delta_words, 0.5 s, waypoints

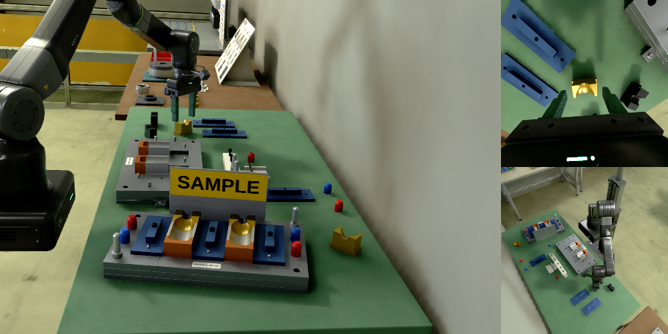R -180 492 1634, 0 100 0, -57 0 -82, 68. Base. Camera 1412, 2 37 93, 100 -6 0

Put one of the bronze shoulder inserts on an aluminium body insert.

R left 1 down 30 away 2 tipaway 0 B500500500
